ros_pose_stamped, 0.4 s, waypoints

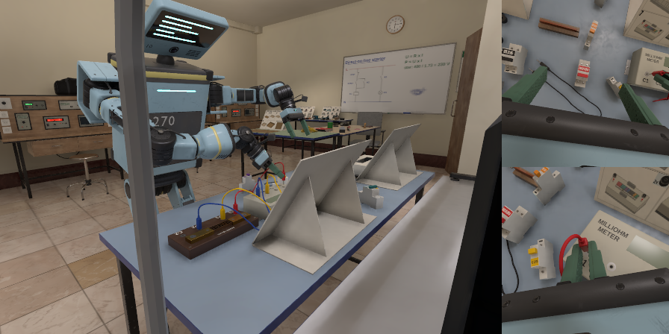R 481 216 111, 50 50 -70, 71 -70 0, 11. L 415 447 244, 50 0 -87, 0 -100 0, 110. Base. Camera 1098 -587 390, -68 70 -24, 72 69 -1
right_pose: {position: {x: 0.4815, y: 0.2158, z: 0.1111}, orientation: {x: -0.852, y: -0.355, z: -0.356, w: 0.147}}
right_gripper: {position: 0.0109}
left_pose: {position: {x: 0.4146, y: 0.4468, z: 0.2440}, orientation: {x: -0.966, y: -0.001, z: -0.259, w: 0.001}}
left_gripper: {position: 0.1100}
base: {forward: 0.0000, left: 0.0000, turn_left: 0.000}

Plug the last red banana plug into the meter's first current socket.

right_pose: {position: {x: 0.4822, y: 0.2169, z: 0.1026}, orientation: {x: -0.852, y: -0.355, z: -0.356, w: 0.147}}
right_gripper: {position: 0.0000}
left_pose: {position: {x: 0.4146, y: 0.4469, z: 0.2440}, orientation: {x: -0.966, y: -0.001, z: -0.259, w: 0.001}}
base: {forward: 0.0000, left: 0.0001, turn_left: 0.000}
